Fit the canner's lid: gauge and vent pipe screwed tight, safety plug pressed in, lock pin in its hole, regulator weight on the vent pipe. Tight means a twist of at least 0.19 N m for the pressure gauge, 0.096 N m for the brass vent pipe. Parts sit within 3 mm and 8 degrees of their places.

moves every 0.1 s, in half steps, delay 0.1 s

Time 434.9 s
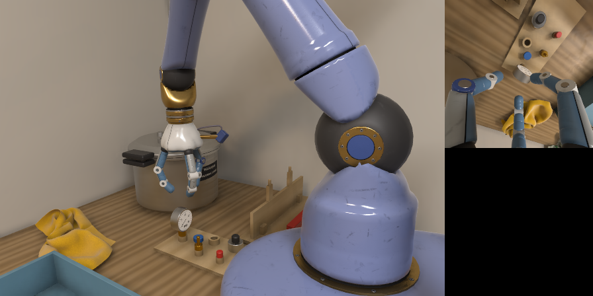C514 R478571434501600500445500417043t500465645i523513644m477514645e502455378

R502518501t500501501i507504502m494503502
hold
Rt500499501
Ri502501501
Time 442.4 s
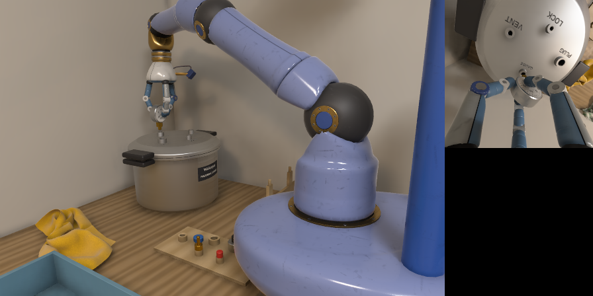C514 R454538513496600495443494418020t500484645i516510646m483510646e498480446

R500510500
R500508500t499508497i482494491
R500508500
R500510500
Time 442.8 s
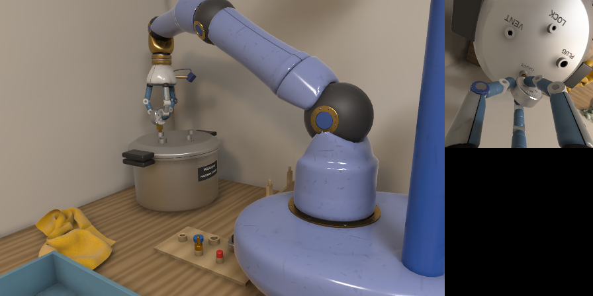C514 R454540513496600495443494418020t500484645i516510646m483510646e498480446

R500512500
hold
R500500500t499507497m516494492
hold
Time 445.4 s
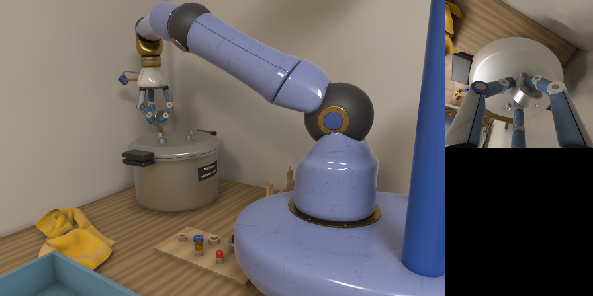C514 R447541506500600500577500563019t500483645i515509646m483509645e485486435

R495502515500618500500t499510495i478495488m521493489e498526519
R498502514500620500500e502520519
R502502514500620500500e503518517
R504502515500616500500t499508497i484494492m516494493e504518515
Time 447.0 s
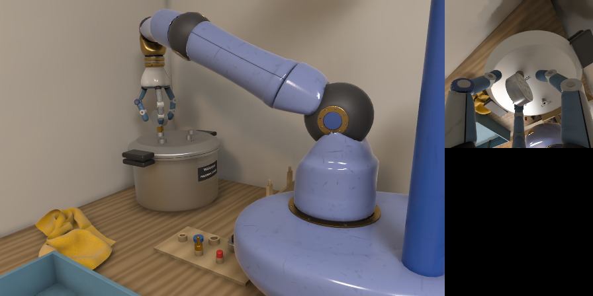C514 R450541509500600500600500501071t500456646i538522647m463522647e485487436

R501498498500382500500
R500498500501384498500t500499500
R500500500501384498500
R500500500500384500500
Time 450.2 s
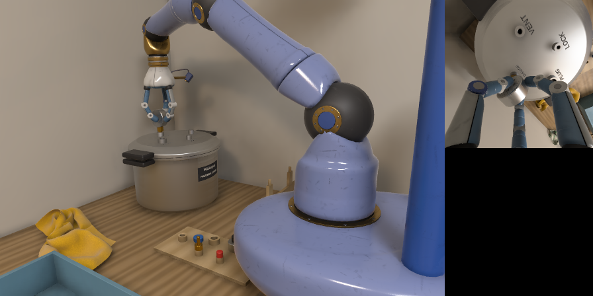C514 R454541507500600500476500403022t500481646i517509645m485510645e498473439

R493500492500592500500t500512495i486493493e480508486
R487500494500608500500t500513494i485493492m513490492
R486500496500616500500t500514494i483492491m515488491
R487500500500618500500t500515493m516488490
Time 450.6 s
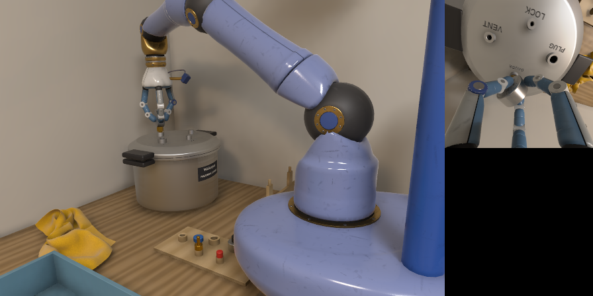C514 R452541506500600500417500444021t500481645i517509645m485510645e494475436

R486498502500618500500i483492491
R487498505500618500500
R490498508500618500500e484526501
R491498509500618500500
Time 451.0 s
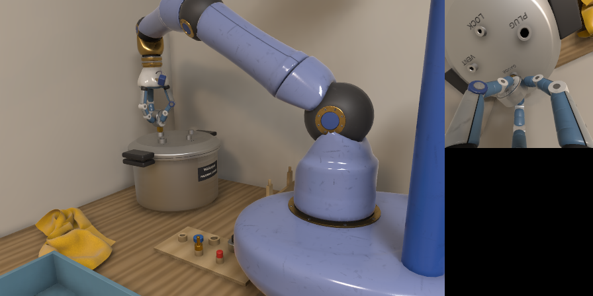C514 R449541506500600500404500527021t500481645i516509645m485510645e491480437

R494498513500618500500
R498498514499618502500
R500498513502618501500
R502498514502618501500i483493491m515487490
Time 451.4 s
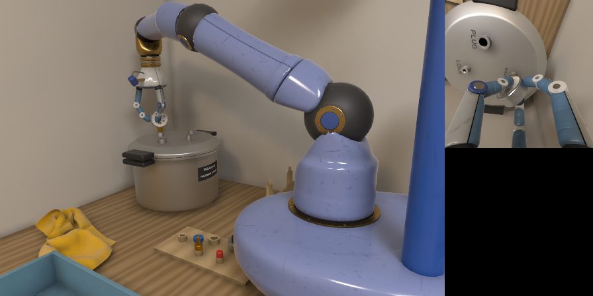C514 R448541508500600500457500590021t500481645i516508645m485510645e489485439

R505500513500620500500
R508500512500620500500e495520506
R511500510500618500500
R512500508502618501500
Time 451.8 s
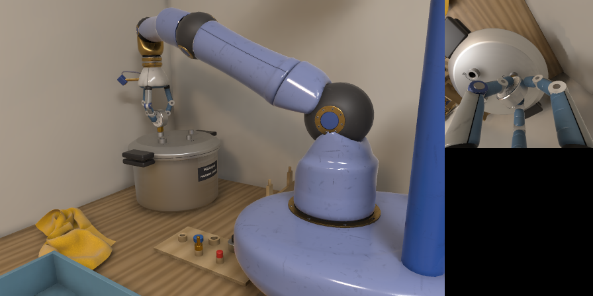C514 R448541511500600500540500591020t500482645i516509645m485510645e488488441

R515500507502618501500
R514500502500618500500i483493491m515486490
R516500499500618500500
R515500496500618500500e488500483
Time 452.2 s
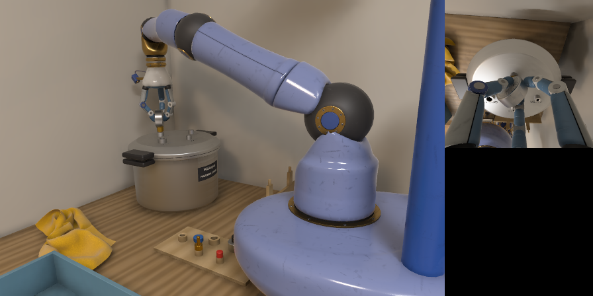C514 R451541513500600500596500529020t500481645i515509645m485510645e488488440

R512498492500618500500e487502481
R511498490500616500500t500511495i488495494m512490493e487500481
R509498491500602500500t500504499i496498498m504496498
R506498492501584498500t500499500i501500500m499500500
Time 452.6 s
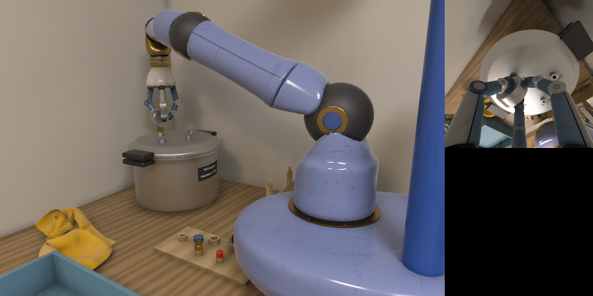C514 R454541511499600500587501450021t500481646i516509645m485510645e485488436

R503498495501550498500t500499500i501501500m499500500
Rt500498500i501501500m499500500
Rt500498500i501502500m498500500
R500500500500494500500t500494500i505504500m494502500
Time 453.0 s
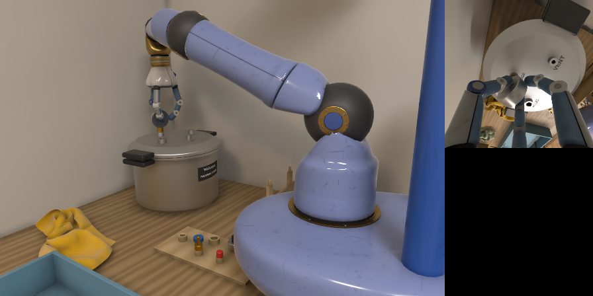C514 R454541511500600500574500433026t500478646i518510645m483512646e485488435

R496500498500472500500t500489500i511507501m486506500
R491500496500442500500t500484500i515509501m484508500
R485500493500412500500t500482500i517509501m483509501
R484500492500394500500e500498500
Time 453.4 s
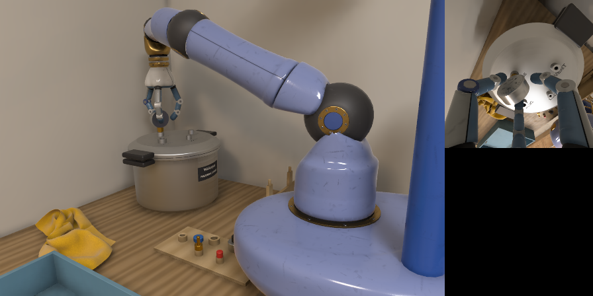C514 R452541510500600500594500465059t500462646i532518646m468519646e485487435

R487498494500386500500i507504500
R495500497500382500500
R500500500500382500500
R502500501500382500500
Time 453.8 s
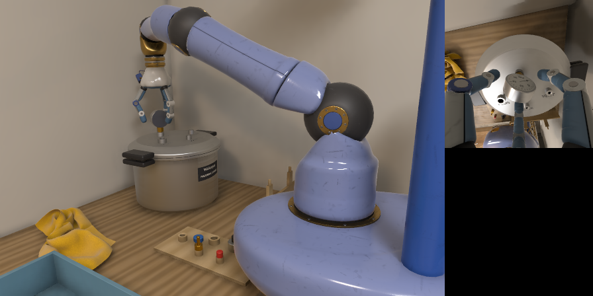C514 R451541509500600500588500547073t500455646i538522646m462522647e486485435

R500498500500384500500e505494504
R500498500500384500500
R500500500500382500500
R500500500500382500500
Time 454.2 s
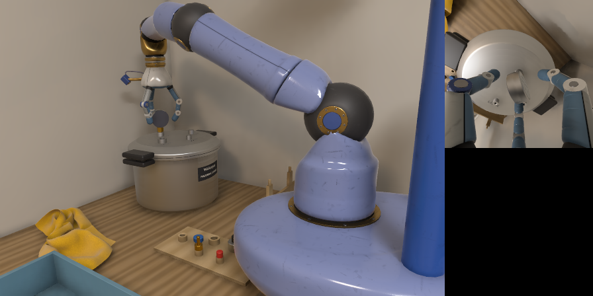C514 R451541508500600500523500597073t500455646i538522646m461522647e488483436

R500498500500382500500
R500498500500384500500
R500500500500384500500
R502500501500382500500e506496505
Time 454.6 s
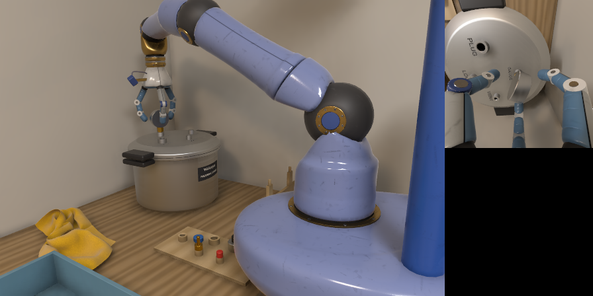C514 R451541508500600500442500581073t500455646i538522646m461522647e491480438

R500500500501382498500
R498500499501382498500
R500500500500384500500
R502498501500384500500
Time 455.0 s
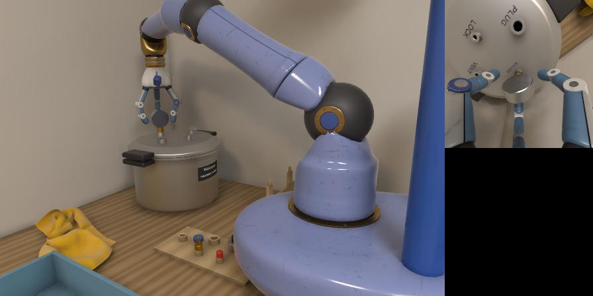C514 R452541509500600500400500509073t500455646i538522646m461522647e493479439

R501500498500382500500
R499500497500382500500
R496498498500384500500e506500507
R490498498500386500500t500502500i498499500m502499500
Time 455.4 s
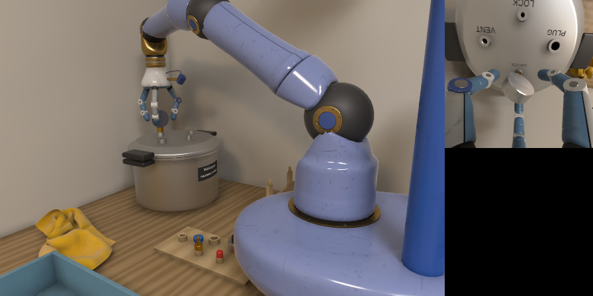C514 R452541509500600500428500431073t500455646i538522646m461522647e495478441

R484500492500390500500t500505500i496497500m504497500
R484500492500402500500t500507500i494496500m507496500
R491498496500434500500t500511500i490494500m510494500
R495500496500468500500t500511500i490494500m511494500
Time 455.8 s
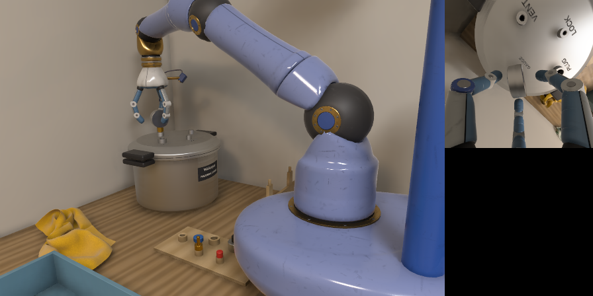C514 R448541508500600500487500401059t500463646i533519646m468519647e496479442

R499500497500488500500t500511500i490494500m511494500
Rt500511500i490494500m511494500
Rt500511500i490494500m511494500
Rt500501500i498499500m503498499
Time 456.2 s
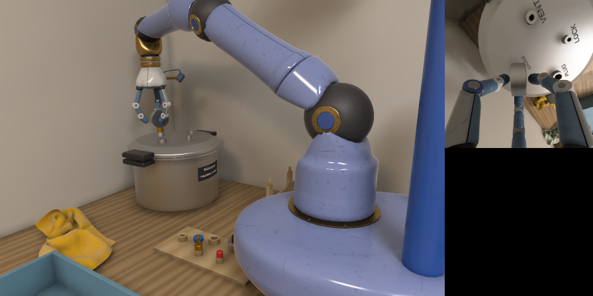C514 R448541508500600500492500400030t500477646i521512647m480511647e496479442

Rt500506498i491495497m509495496
Rt500504500i496498500m503498500
Rt500504501
R499498502500508500500t500502499i496498498m503498498
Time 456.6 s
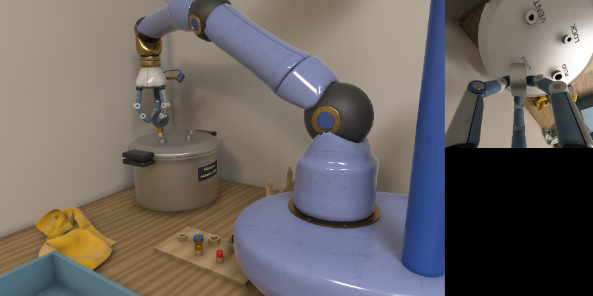C514 R448541508500600500492500400024t500479647i517510647m484509647e496478442

R498500504500536500500t500508495i488493493m512493493
R498502508500568500500t500513493i482490489m517490489
R499500513500596500500
R502498514500610500500t500513494i482490490m516490490
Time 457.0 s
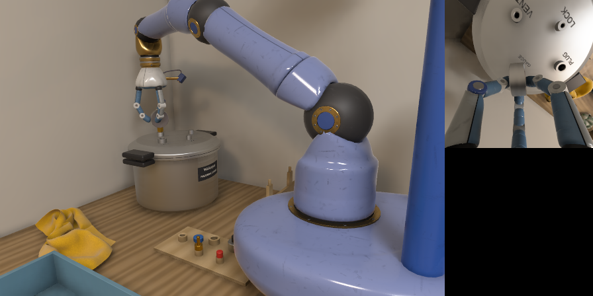C514 R448541509500600500450500413021t500481645i516509645m486509645e495481443

R505498513500616500500
R508500512500618500500e489514499
R510498511500620500500
R513498510500620500500
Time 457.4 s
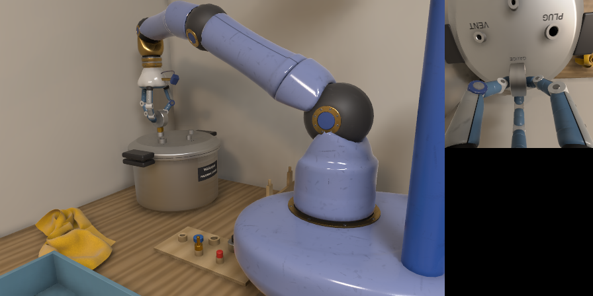C514 R449541511500600500402500480020t500481645i516509645m486509645e493484444

R516498508500618500500
R518498504500618500500
R515498500500618500500
R514498498500620500500
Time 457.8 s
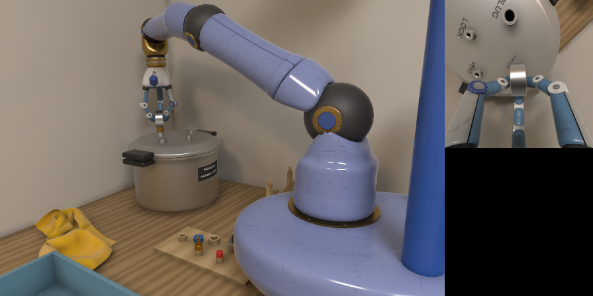C514 R452541512500600500421500561020t500481645i515510645m486509645e493483442

R514498493500618500500
R511498490500618500500e484496477
R510498489500618500500
R506498487501618498500
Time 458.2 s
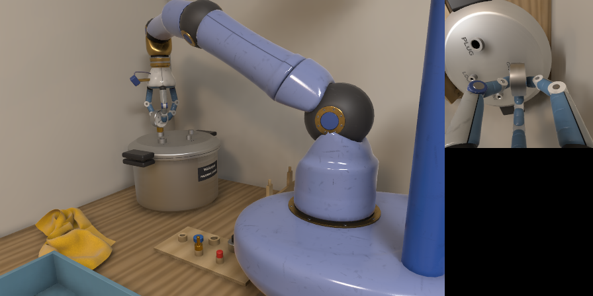C514 R454541511500600500495500600020t500481645i516509645m486508645e490482438

R502498486500618500500
R500498487500618500500i484489490
R495498487500618500500
R492498488501618498500e482512483
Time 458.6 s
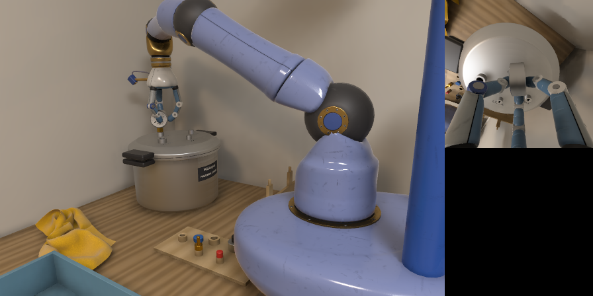C514 R454541508500600500572500569020t500481645i515509645m486508645e488481434

R492498490500620500500e479516484
R488498492500620500500
R486498496500618500500
R487498499501614498500t500509496i489492494m512493494
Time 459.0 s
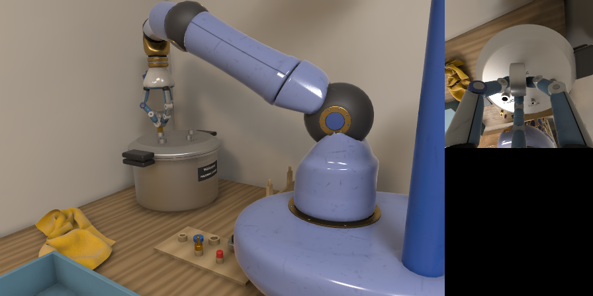C514 R452541506500600500599500490020t500481645i515510645m486509645e484484431

R488498501500602500500t500502499i497497498m504498498
R490498502500582500500t500499500i501500500m499500500
R497500503500546500500t500498500i501500500m499500500
Rt500498500i501500500m499500500
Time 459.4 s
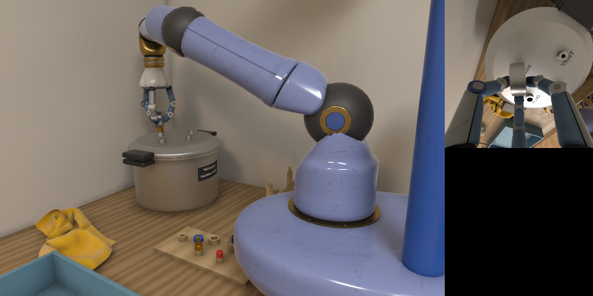C514 R451541506500600500578500437024t500479646i517511646m484510646e483486431

R501500503500502500500t500498500i502501500m499500500
R501500503500494500500t500494500i507503500m493503500
R501500507500468500500t500486500i512506500m486507499
R502500510500438500500t500482501i515508501m481510500e504504511
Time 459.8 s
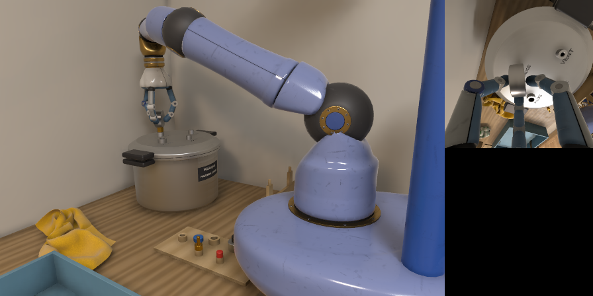C514 R451541507500600500583500444038t500472646i523513646m478513646e484486432

R503500517500410500500t500482501i516509501m483510501
R502500519500392500500t500490501
R502498514500384500500
R500498504502382501500t500499500
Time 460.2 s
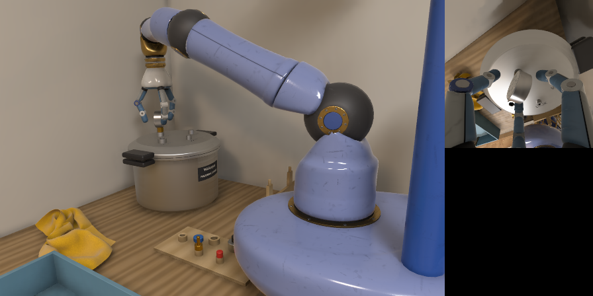C514 R451541510500600500599500513072t500455647i537522647m461522647e486486436

R498500499500382500500e506492501
R499500497500382500500
R500500500500384500500i501500500
R500498500500384500500
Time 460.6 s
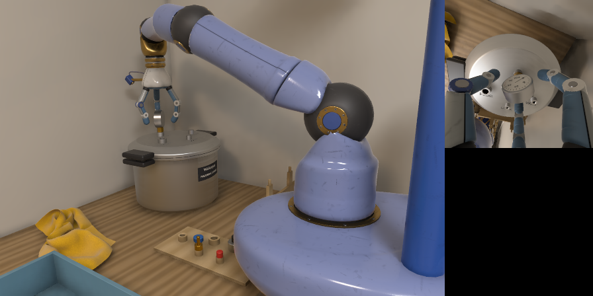C514 R451541509500600500555500584074t500455647i538522647m461523647e488484436

R500498500500382500500e507492503
R502498501500382500500
R501500498500384500500
R500500500498384499500
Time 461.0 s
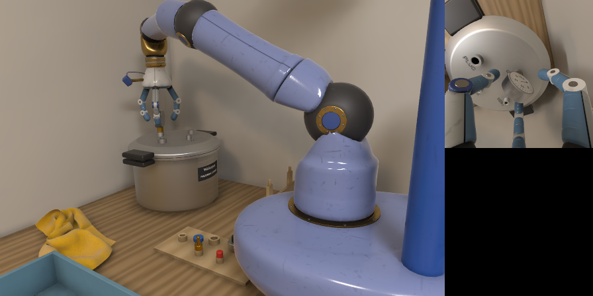C514 R451541508500600500473500596074t500455647i539522647m461523647e490481437

R499498502498382499500
R502500501500382500500e508494506
R501500498500382500500
R501498498500382500500
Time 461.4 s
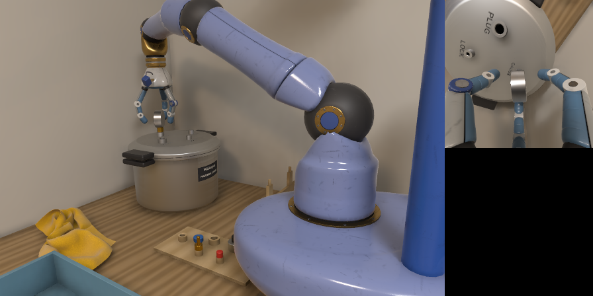C514 R452541509500600500409500542074t500455647i539522647m461523647e492480439

R502498501500384500500
R502500501500384500500
R500500500500382500500
R497500501500382500500e506496505
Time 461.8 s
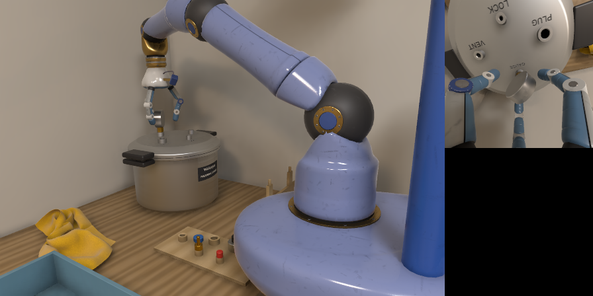C514 R452541509500600500409500460074t500455647i539522647m461523647e495478441

R500500504500384500500
R498500508500386500500t500504500i497498500m503498500
R500498515500392500500t500505500i495498500m504497500
R501498518500404500500t500508500i493496500m507496500
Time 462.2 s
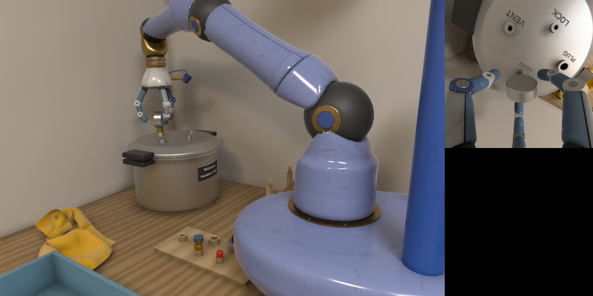C514 R452541511500600500468500405069t500458647i537521647m463521647e497479444

R501500512500438500500t500511500i490494500m510494500
R502500505500470500500t500513500i489494500m511494500
R500500500500490500500t500513500i489494500m511494500
Rt500513500i489494500m511494500
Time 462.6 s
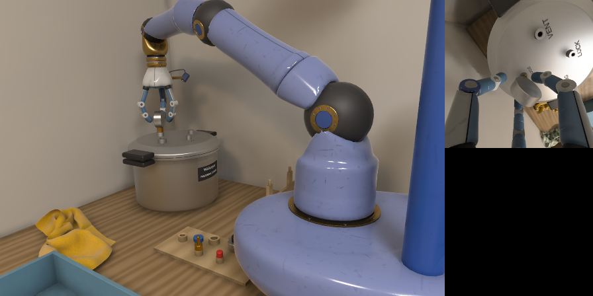C514 R452541513500600500498500400042t500472647i525515647m474515647e498481446

Ri489494500m511494500
Rt500506500i495497500m505497500
Rt500504499i496497499m505497499
Rt500505498i494497497m506497497
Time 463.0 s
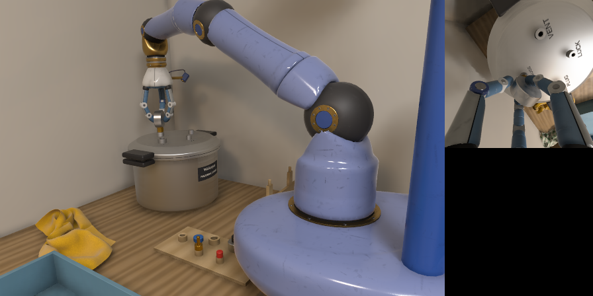C514 R452541513500600500497500400024t500481647i518510647m482510647e498481446

R503500499500506500500t500508496i489494494m511494494
R505500498500536500500t500510495i487493493m513493493
R508498497500570500500i487493493m513493493
R511498494502596501500t500511494i485493492m515492492e491488481
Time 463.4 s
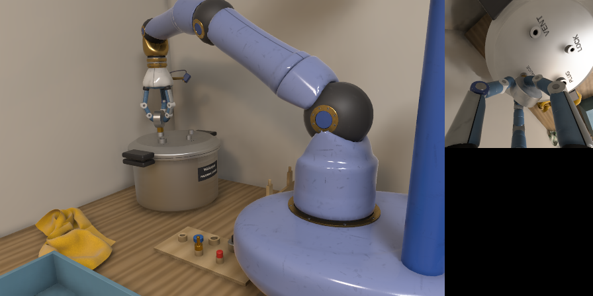C514 R453541513500600500472500404021t500483646i517509646m483509646e498480445

R512500492500612500500t500512494i483492491m516491491e489490477
R510498489500620500500t500513494i482492491m517490491e489490477
R508498488500620500500t500514493i481492490m518490490e489490477
R505498485500620500500i480492489
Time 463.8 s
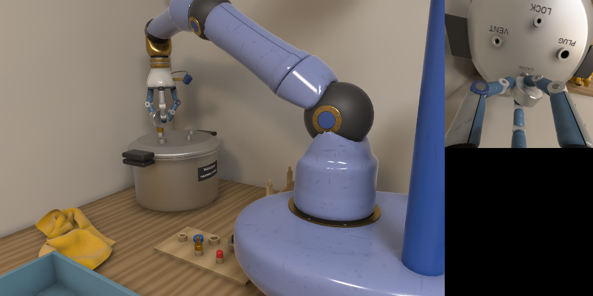C514 R455542511500600500410500456020t500483646i517508646m484509646e495477440

R502498486500622500500t500514493
R498498486500622500500
R493498486500620500500
R491498487498620499500
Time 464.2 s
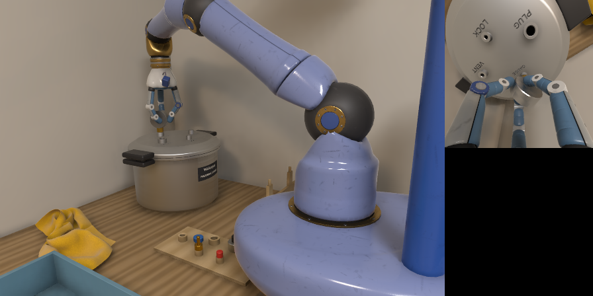C514 R455542507500600500409500541020t500483646i517507646m484509646e493476435

R488498488500622500500e478512485
R486498491500622500500i480494490e476518485
R485496493500616500500
R487496499500598500500
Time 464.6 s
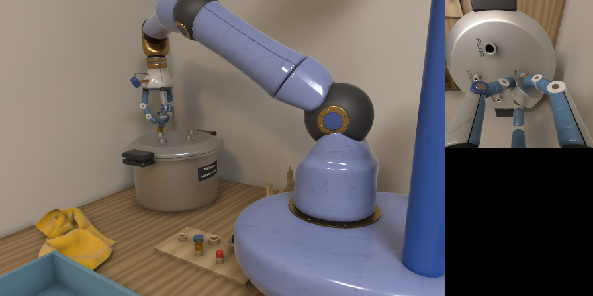C514 R452542505500600500473500596020t500483646i516508646m483508646e488479433

R491496500500576500500
R493496501500558500500
R494496504500548500500
R494496504500544500500
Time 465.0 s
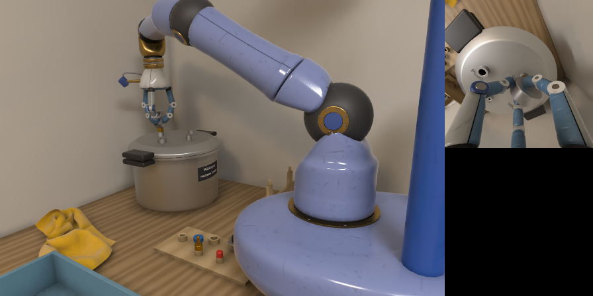C514 R450542505500600500520500598020t500483646i516508646m483508646e487482433

R494496504502544501500i482494490m518492490
R496498505502544501500
R496498505500544500500
R495498506500544500500
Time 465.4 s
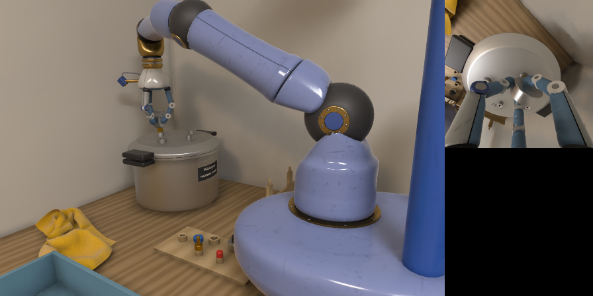C514 R449542505500600500550500587020t500483646i517507646m484510646e486483433

R494498508500542500500i481496491
R497498507502530501500
R497498505502520501500i480498491m516488490e495508502
R497496505500516500500
